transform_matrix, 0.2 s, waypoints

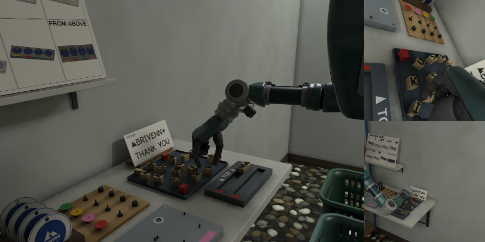R 428 -329 45, 0 0 -100, 70 71 0, 19, tips 15 23 124, 15 70 125, 6 44 74, -10 40 66, -21 39 59. Base. Camera 87 390 412, 49 -83 -29, -87 -50 -3
matrix: -0.712 0.702 0.000 0.428 0.702 0.712 0.000 -0.329 0.000 0.000 -1.000 0.045; gripper: 0.019; thumb: 0.015 0.023 0.124; index: 0.015 0.070 0.125; middle: 0.006 0.044 0.074; ring: -0.010 0.040 0.066; little: -0.021 0.039 0.059
base: 0.000 0.000 0.000

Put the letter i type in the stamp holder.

matrix: -0.712 0.703 0.000 0.428 0.703 0.712 0.000 -0.330 0.000 0.000 -1.000 0.039; thumb: 0.015 0.024 0.124; index: 0.016 0.069 0.125
